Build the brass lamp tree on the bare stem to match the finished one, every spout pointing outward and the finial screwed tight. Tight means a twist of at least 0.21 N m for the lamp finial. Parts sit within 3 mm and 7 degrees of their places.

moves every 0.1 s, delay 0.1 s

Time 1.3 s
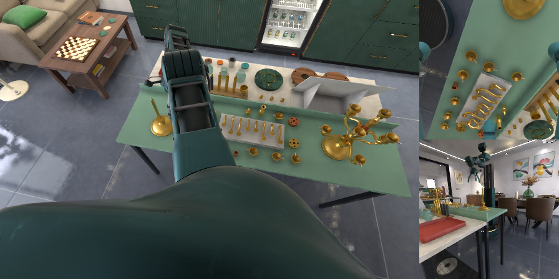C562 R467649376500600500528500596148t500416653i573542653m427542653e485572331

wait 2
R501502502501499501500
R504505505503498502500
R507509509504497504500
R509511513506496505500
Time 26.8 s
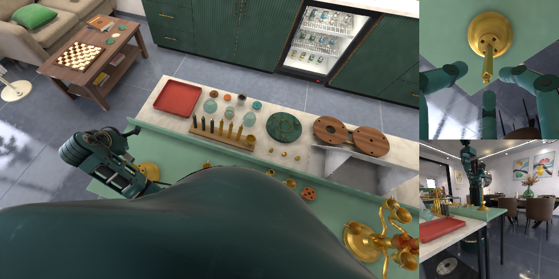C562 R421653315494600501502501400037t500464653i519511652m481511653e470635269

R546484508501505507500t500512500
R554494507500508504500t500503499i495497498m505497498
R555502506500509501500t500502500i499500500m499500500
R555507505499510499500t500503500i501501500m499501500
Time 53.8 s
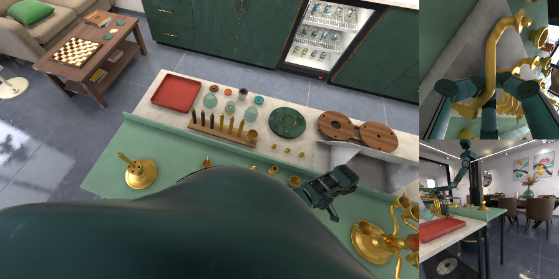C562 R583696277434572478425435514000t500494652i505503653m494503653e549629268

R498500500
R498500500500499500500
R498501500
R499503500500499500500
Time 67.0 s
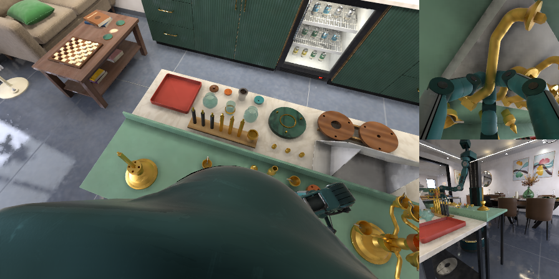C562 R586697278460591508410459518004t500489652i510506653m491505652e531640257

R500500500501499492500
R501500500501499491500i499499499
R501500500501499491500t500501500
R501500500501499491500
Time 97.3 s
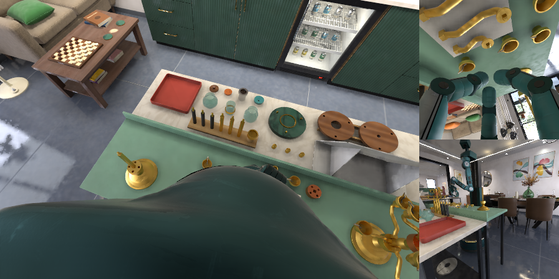C562 R518668296445582514420452465010t500490653i513508652m487508652e495644240

R446492506503491514500
R446493506503491514500
R446493504502491515500
R446493502502491515500
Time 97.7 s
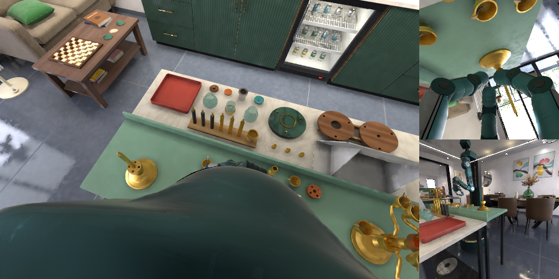C562 R495664298429570508435441452010t500490653i513508652m487508652e495643235

R447493500501492516500
R447493499500492516500
R447493497498493517500
R447493496497494517500
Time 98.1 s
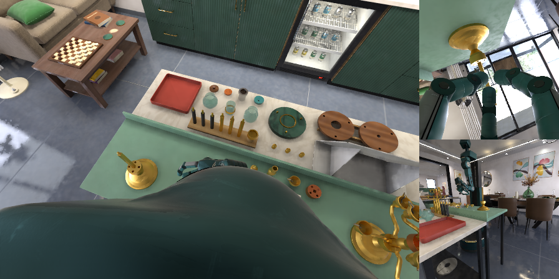C562 R473661298416554499455430445010t500490653i513508652m487508652e498643230

R446494495496496518500
R445495494494498518500
R446497494492500517500
R448500495491501516500
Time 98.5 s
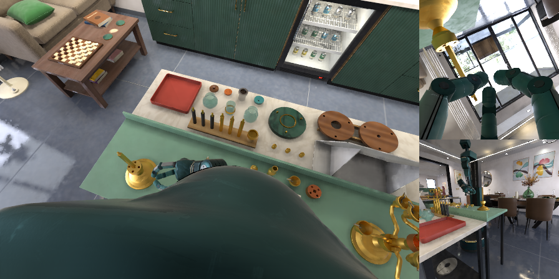C562 R450658296406532490477418447010t500490653i513508652m487508652e504643229

R451504496490504516500
R455508498489507515500
R463513500489509512500
R472517504490510509500
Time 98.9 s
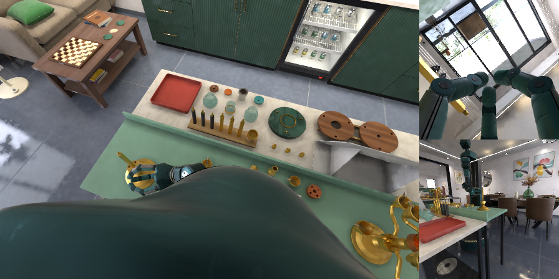C562 R430658294401510491495409459010t500490653i513508652m487508652e510643230

R482520505493510506500
R489521505495510503500
R495520503496508501500
R499518502
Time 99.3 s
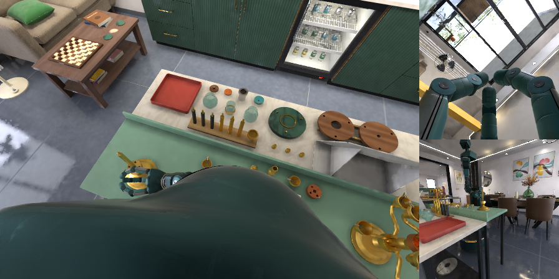C562 R421665295400500504499405469010t500490653i513508652m487508652e513643232

R500516501499502500500
R500513501
R500508500
hold
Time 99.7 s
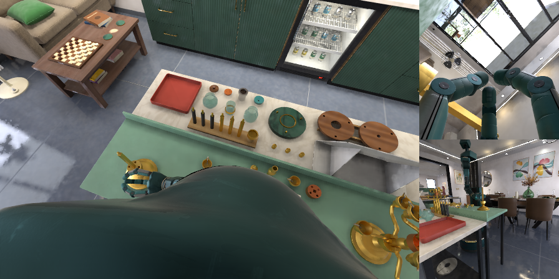C562 R421671296400499508498404472010t500490653i513508652m487508652e513643232

hold
hold
R500498500
R500491500e500491500
R500483500e500482500
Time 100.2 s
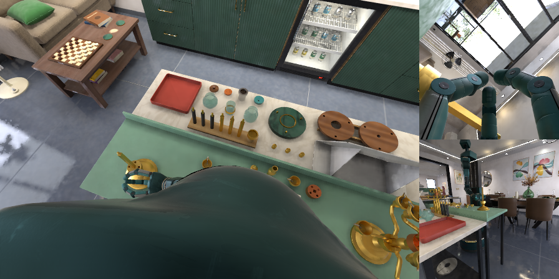C562 R421672296400500508498404472010t500490653i513508652m487508652e513643232

R500477500e500477500
R500476500e500478500
R500479500e500478500
R500486500e500483500
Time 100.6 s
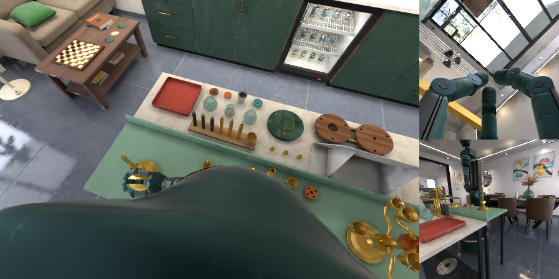C562 R421671296400500508498404472010t500490653i513508652m487508652e513643232

hold
hold
hold
hold
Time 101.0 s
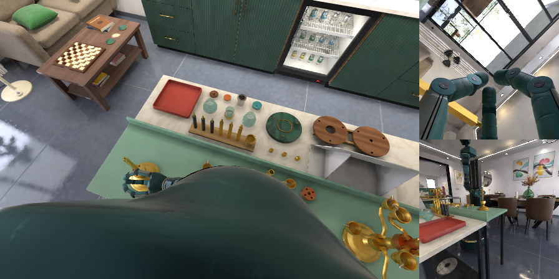C562 R421672296400500508498404472010t500490653i513508652m487508652e513643232

hold
R500498500
R500492500e500492500
R500484500e500483500
R500478500e500477500
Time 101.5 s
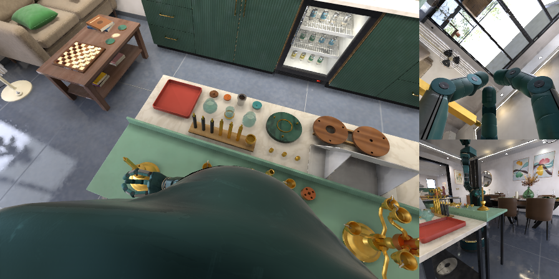C562 R421672296400500508498404472010t500490653i513508652m487508652e513643232

R500476500e500477500
R500478500e500478500
R500484500e500482500
hold
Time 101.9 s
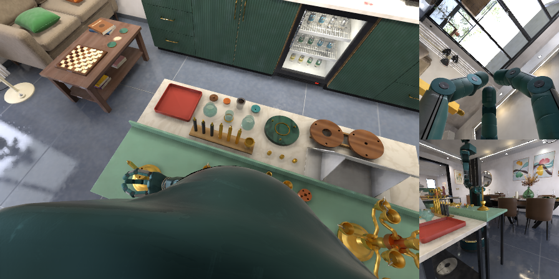C562 R421672296400500508498404472010t500490653i513508652m487508652e513643232

hold
hold
hold
hold
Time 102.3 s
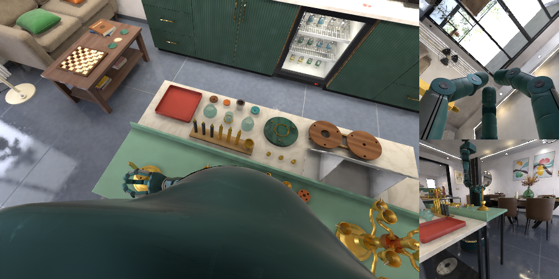C562 R421672296400500508498404472010t500490653i513508652m487508652e513643232

R502501500498501500500t500494500i501500501m499501501
R503503501495501500500t500490500i504502501m496503501
R504504501492502499500i504502500
R505505502491503498500m497502500
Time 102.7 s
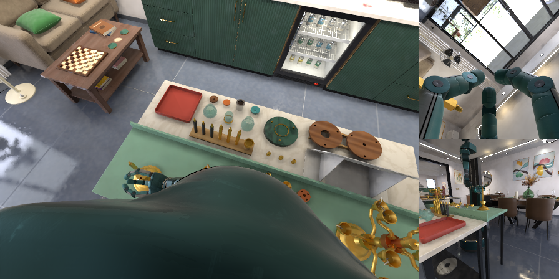C562 R421673296400500509498403476018t500483653i515509653m485509653e513643232

R507507501488504498500
R508508502486504498500
R510509502484505497500
R511509503483506497500
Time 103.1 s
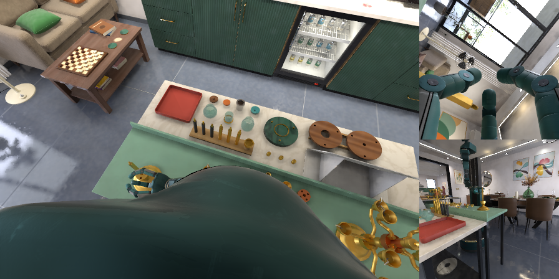C562 R425677297401506515493400497023t500480653i517510652m483510653e512643232

R511510502482507497500
R511510502482507497500
R512510502482507496500
R512509502483508496500
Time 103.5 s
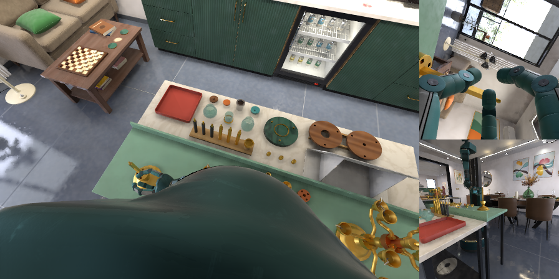C562 R429680298403514521490403520023t500480653i517510652m483510653e511643231

R512509502483509496500
R512509502483509496500
R513508503483509496500
R514508503484509496500
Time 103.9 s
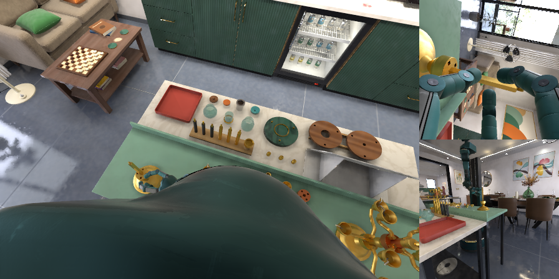C562 R434685299408526528489411545023t500480653i517510652m483510653e510643230

R514508503484510496500
R515508503484510496500
R515509503485511496500
R516509503485511496500
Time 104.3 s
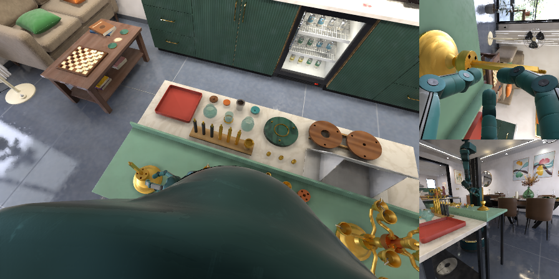C562 R441688301414538534492424565023t500480653i517510652m483510653e509643230

R516509502485512495500
R516508502486512495500
R516508502486513495500
R517508503487513496500
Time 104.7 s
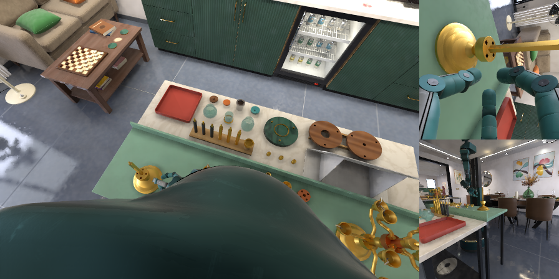C562 R448692302423551539500440580023t500480653i517510652m483510653e507643230

R518507504487514496500
R518506504488514496500
R518505504488515496500
R519506504488515496500
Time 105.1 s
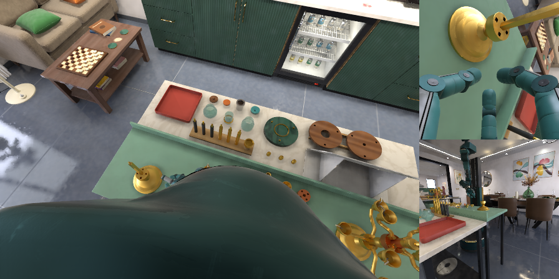C562 R455695303435563542514455588023t500480653i517510652m483510653e506643230

R520506504489515496500
R520506505489516496500
R520506505490516497500
R520505505491516497500
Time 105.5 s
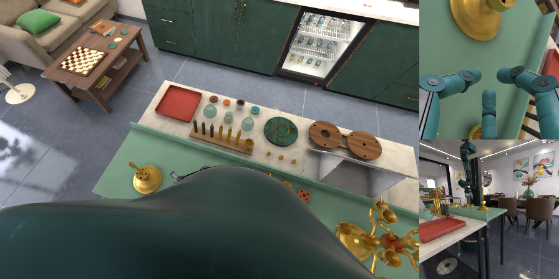C562 R464698305448573545532468589023t500480653i517510652m483510653e504643230

R520505504491517497500
R519504504491517497500
R519504504492517497500
R520503505492518497500
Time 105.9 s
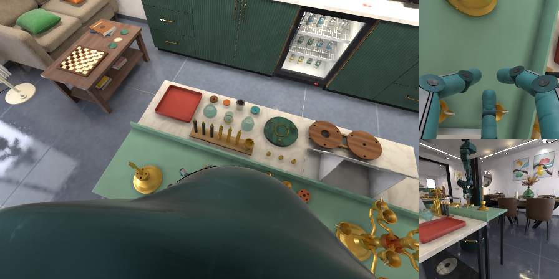C562 R473700307462581545552478583023t500480653i517510652m483510653e503643230

R521504504493518498500
R521504504493518498500
R520504504493518498500
R520504505494519499500
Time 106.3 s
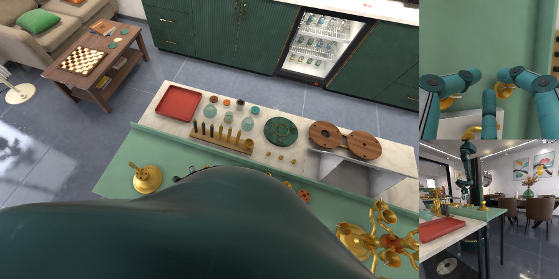C562 R482702309476586544571484569023t500480653i517510652m483510653e501643230

R520504504495519499500
R520504503495519499500
R519502503495518499500
R520502503496519500500
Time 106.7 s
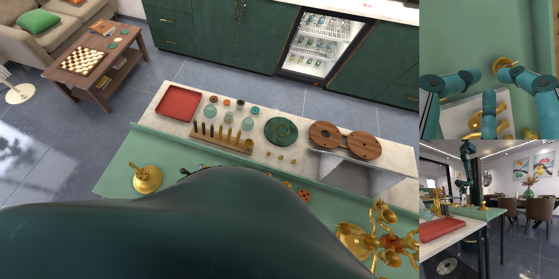C562 R490704310489590542587488549023t500480653i517510652m483510653e499643230

R520502503496519500500
R521503503496519500500
R520503503497519500500
R519503502497519500500
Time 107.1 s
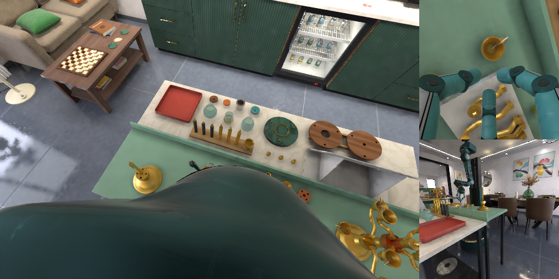C562 R499705312499592538596491525023t500480653i517510652m483510653e498643231

R519504501497519500500
R519504502498519501500
R519504502498519501500
R519503501498519501500
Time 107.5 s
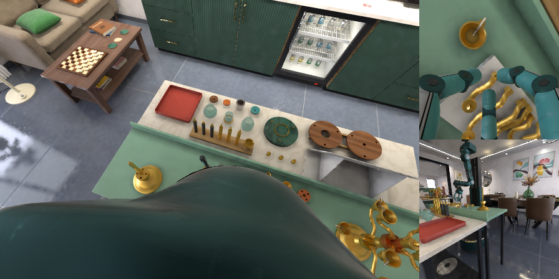C562 R507707312508594534600492498023t500480653i517510652m483510653e496643231

R518503501499517501500
R516503501499516501500
R513502501499513501500
R510502501499510501500
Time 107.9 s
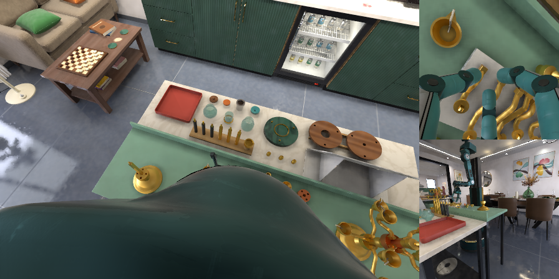C562 R514708312514595529596494474023t500480653i517510652m483510653e495643232

R508502500500508501500
R506501500500506500500
R503500500
R501500500500501500500
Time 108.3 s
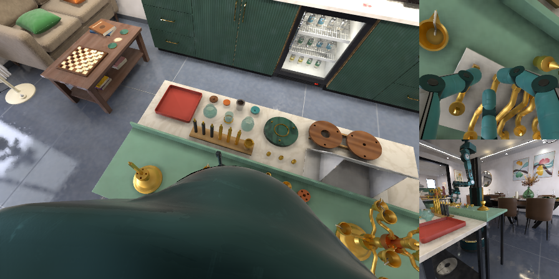C562 R518709312516595527593495464023t500480653i517510652m483510653e495643233

hold
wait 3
R501500500 B500500502
B500500503
R501500500 B500500505
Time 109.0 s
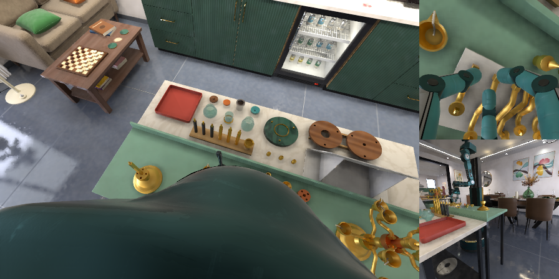C562 R518709312516595527593495464023t500480653i517510652m483510653e495643233

R501500500500501500500 B500500506
R502500500 B500500507
R503500499500501500500 B500500508
R504500499500501500500 B500500509
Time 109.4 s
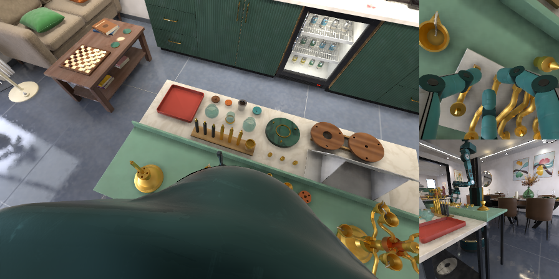C562 R518709312516595527593495463023t500480653i517510652m483510653e495643233

R505500499500502500500 B500500510
R505500499 B500500511
R506500498500502500500 B500500513
R506500498500502500500 B500500514
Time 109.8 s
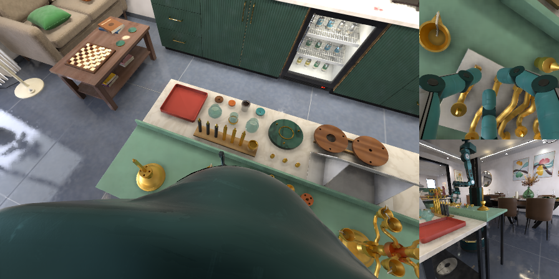C562 R520709312516595526592495461023t500480653i517510652m483510653e494643233

R506500498500503500500 B500500515
R507499498500503499500 B500500515
R509499497500503499500 B500500517
R509500497500503500500 B500500518
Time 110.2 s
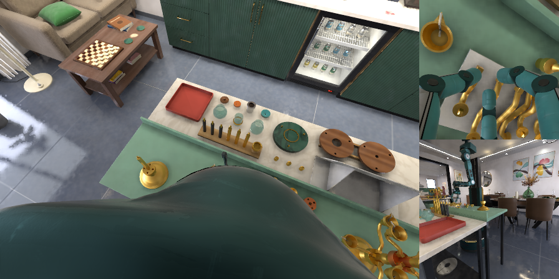C562 R523709311517595526590495458023t500480653i517510652m483510653e493643234

R509501497500503500500 B500500519
R510500497500503500500 B500500519
R511500496500504500500 B500500520
R511500496500504500500 B500500521
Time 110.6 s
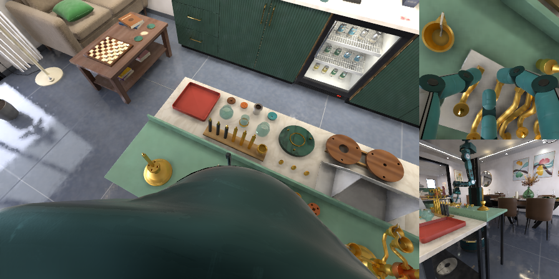C562 R527709310519595525589495454023t500480653i517510652m483510653e493643235

R511500496499504500500 B500500522
R511499496499504500500 B500500522
R511500495500505500500 B500500523
R512500494500505499500 B500500523
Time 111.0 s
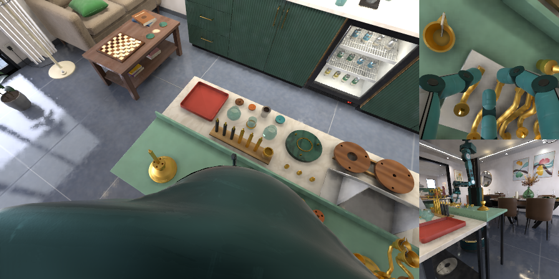C562 R531709308520595523586495449023t500480653i517510652m483510653e492643236

R512500494500505499500 B500500524
R512500494500504500500 B500500525
R513500494500505500500 B500500525
R513500493500505500500 B500500526
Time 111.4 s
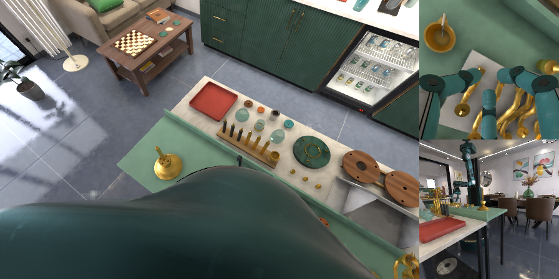C562 R536709305521595522582495443023t500480653i517510652m483510653e491643237

R513500493500505500500 B500500526
R513500492500505500500 B500500526
R513500492499505500500 B500500526
R513500491499505500500 B500500526
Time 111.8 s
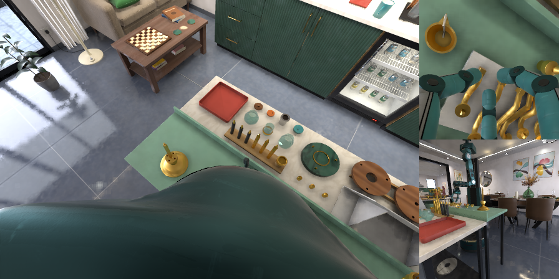C562 R542708303523595521578495437023t500480653i517510652m483510653e491644239

R513500491500505500500 B500500527
R513500491500506499500 B500500527
R512500491500506499500 B500500527
R512500491500505500500 B500500526
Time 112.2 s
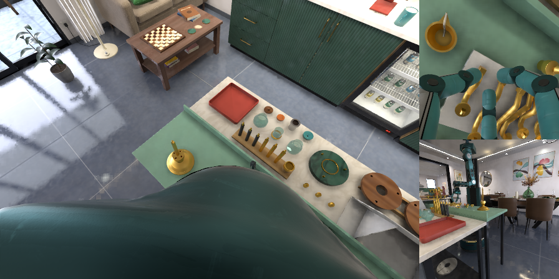C562 R547709299524595519573495432023t500480653i517510652m483510653e491644241

R513500491500505500500 B500500526
R513500490500505500500 B500500526
R512500490499506500500 B500500526
R511500490499506500500 B500500525
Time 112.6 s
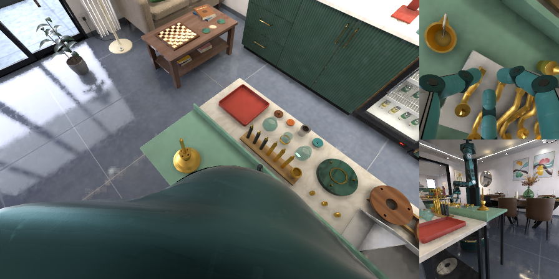C562 R553709295526595518568495427023t500480653i517510652m483510653e491644242

R511500490500505500500 B500500525
R511500489500505500500 B500500525
R511500489500505500500 B500500524
R510500490500505499500 B500500524
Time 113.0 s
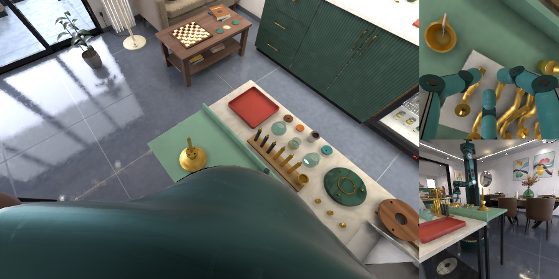C562 R557709290527595515562495422023t500480653i517510652m483510653e492644244

R510500490500505499500 B500500523
R509500490499505500500 B500500523
R509500490499505500500 B500500521
R509500490500505500500 B500500521
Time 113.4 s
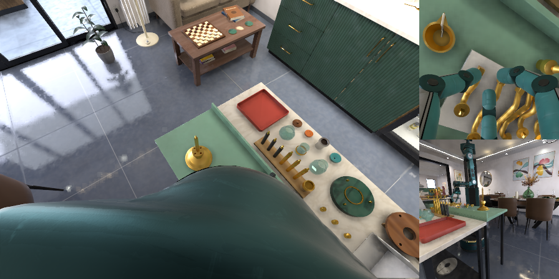C562 R561709286528595513556495417023t500480653i517510652m483510653e492644245

R509500490500504500500 B500500520
R508500490500504500500 B500500520
R507500490500504500500 B500500518
R507500490500504500500 B500500517
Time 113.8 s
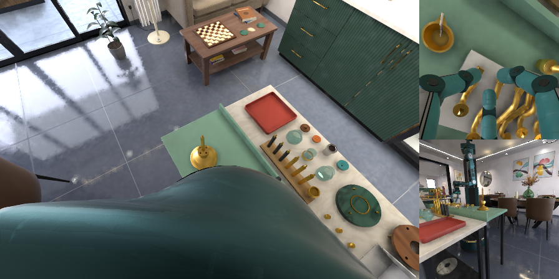C562 R565709282529595511551495414023t500480653i517510652m483510653e493644246

R507500491499504500500 B500500516
R506500492499504500500 B500500516
R506500492500503500500 B500500515
R505500492500503500500 B500500514
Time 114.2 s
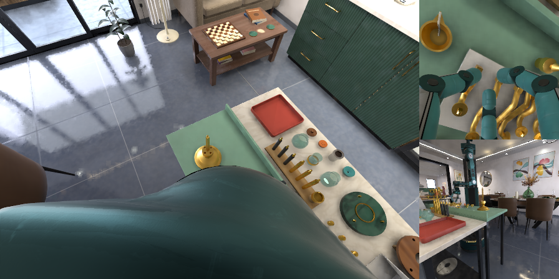C562 R568709278529595509546495411023t500480653i517510652m483510653e494644247

R505500493500503500500 B500500512
R504500493500503500500 B500500511
R504499494500503500500 B500500510
R504500494 B500500509
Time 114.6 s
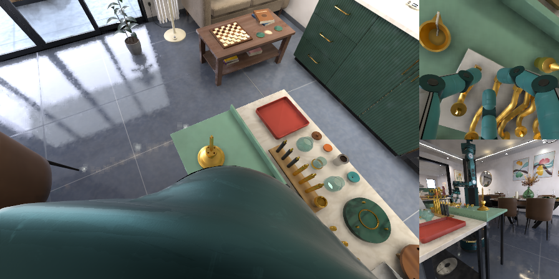C562 R570709275530595509542495409023t500480653i517510652m483510653e495645248

R503500495500502500500 B500500508
R502500495500502500500 B500500507
R502500496 B500500505
R502500496500501500500 B500500504
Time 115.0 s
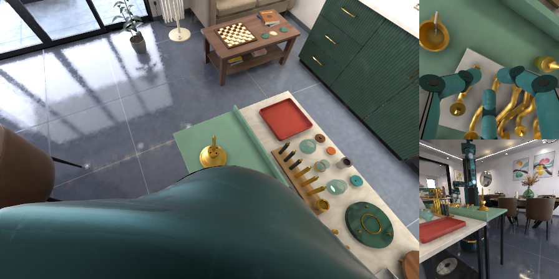C562 R571709273530595508539495408023t500480653i517510652m483510653e495645248

R502500497500501500500
R502500498 B500500502
R501500498499501500500
hold
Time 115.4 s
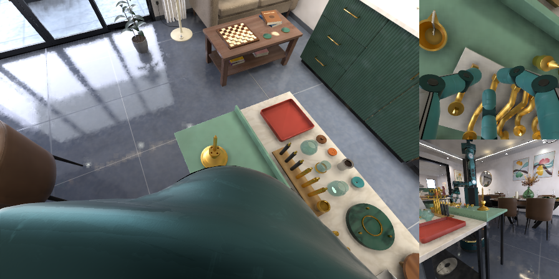C562 R572709271530595507538495408023t500480653i517510652m483510653e496645248

R500500499500501500500
hold
hold
hold
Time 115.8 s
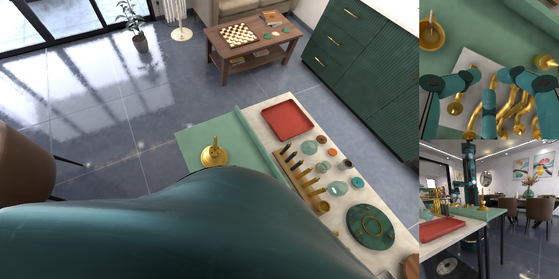C562 R572709271530595507537495407023t500480653i517510652m483510653e496645248

R498500496
R495501491
R493502487
R492504485500499500500
R491506483
